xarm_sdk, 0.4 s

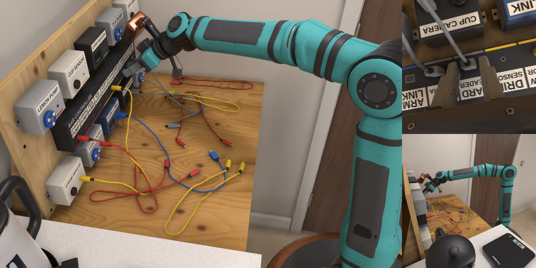R 594 -588 154, 75 -28 -60, 36 93 1, 26. Camera 555 428 738, -13 -75 -65, -98 18 -1
arm.set_servo_cartesian([593.8, -588.3, 154.4, 179.3, 52.9, 158.6])
arm.set_gripper_position(201)

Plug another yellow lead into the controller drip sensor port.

arm.set_servo_cartesian([583.0, -584.3, 167.8, 179.3, 52.9, 158.6])
